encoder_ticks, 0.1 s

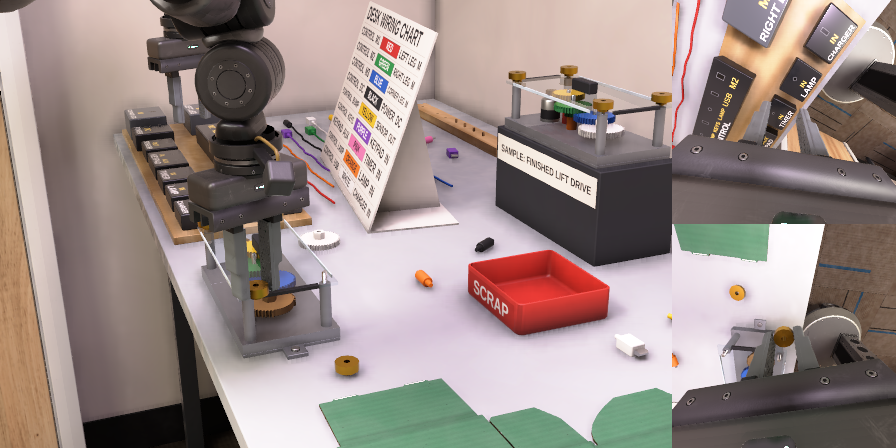R joints -49 125 42 127 -67 10 -137, 406 -392 908, 0 0 -100, -93 -36 0, 25. L joints 119 29 -111 125 -70 17 -66, 434 191 953, 0 0 -100, -94 -33 0, 35. Torso joints 656. Base. Camera 251 -1207 1272, 27 90 -35, 95 -30 -3
1492,3466,2525,3498,1287,2165,494,25,3406,2375,787,3475,1250,2245,1299,35,656,0,0,2048

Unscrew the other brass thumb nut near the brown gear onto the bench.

1503,3460,2482,3485,1304,2149,561,21,3409,2375,788,3474,1249,2249,1298,35,654,0,0,2048
